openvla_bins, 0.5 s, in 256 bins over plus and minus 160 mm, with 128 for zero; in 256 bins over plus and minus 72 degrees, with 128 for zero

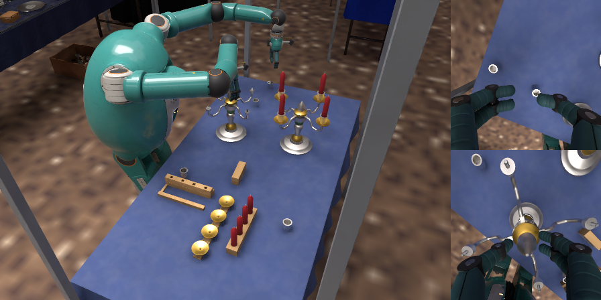R 23 -242 1652, 4 75 66, 42 59 -69, 41, tips 0 -29 146, 12 28 147, -12 29 147. L 240 -414 1857, 2 76 66, 1 66 -76, 30, tips 0 24 129, 12 -23 130, -12 -23 130. Base. Camera 1883, -2 -75 -66

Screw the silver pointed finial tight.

128 130 127 124 50 58 82 128 128 128 128 128 128 128 128 128 128 128 128 128 128 128 61 128 128 128 128 128 128 128 128 128 128 128 128
